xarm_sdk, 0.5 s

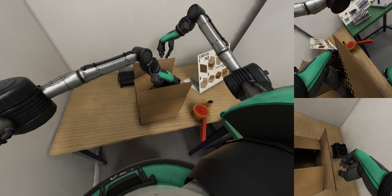R 565 -347 1124, 0 0 -100, 74 67 0, 12, tips 15 33 124, 21 60 125, 4 61 125, -13 61 121, -28 63 109. L 373 -247 1046, 1 0 -100, 14 99 0, 96, tips 15 31 112, 21 -125 112, 4 -126 113, -12 -125 110, -29 -121 89. Base. Camera 85 -31 1409, 59 -26 -76, -39 -92 1
right.set_servo_cartesian([564.9, -346.6, 1124.2, 179.9, -0.1, 132.4])
right.set_gripper_position(105)
right.move_thumb(15.1, 33.4, 124.4)
right.move_index(21.3, 59.9, 125.4)
right.move_middle(4.0, 60.6, 125.5)
right.move_ring(-12.7, 60.6, 121.5)
right.move_little(-27.7, 62.6, 109.3)
left.set_servo_cartesian([372.8, -247.1, 1045.9, -180.0, 0.4, 172.1])
left.set_gripper_position(850)
left.move_thumb(15.1, 31.0, 111.6)
left.move_index(20.8, -124.7, 111.6)
left.move_middle(3.7, -126.2, 112.6)
left.move_ring(-12.4, -124.9, 109.7)
left.move_little(-29.2, -120.7, 88.7)
base.move(0.0, 0.0, 0.0)

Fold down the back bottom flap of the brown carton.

right.set_servo_cartesian([562.9, -346.1, 1098.1, 179.9, -0.1, 132.4])
right.move_thumb(14.8, 32.7, 124.4)
right.move_index(20.7, 60.8, 126.0)
right.move_middle(4.0, 60.3, 125.6)
right.move_ring(-12.7, 60.5, 121.5)
right.move_little(-27.7, 62.6, 109.4)
left.set_servo_cartesian([373.9, -246.2, 1014.4, -180.1, 0.3, 172.2])
left.move_thumb(15.3, 30.2, 112.1)
left.move_index(20.8, -123.4, 112.7)
left.move_middle(3.9, -122.9, 113.6)
left.move_ring(-12.4, -124.5, 109.3)
left.move_little(-28.9, -120.2, 89.2)
base.move(-0.1, 0.0, 0.0)
